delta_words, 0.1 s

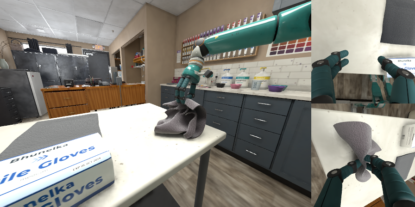R 112 95 419, -34 91 -23, -75 -41 -52, 2, tips 0 -11 144, 12 6 146, -12 9 147. L -461 -38 65, -17 95 24, 82 0 57, 70, tips 0 44 146, 12 -42 147, -12 -43 147. Head -34 14. Camera 1064, 0 25 97, 100 0 0

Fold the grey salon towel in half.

R right 21 down 24 away 15 tipnear 2 tipleft 4 close 2t500514494i500489495m500488494 L right 0 close 1t500500500i500500500m500500500
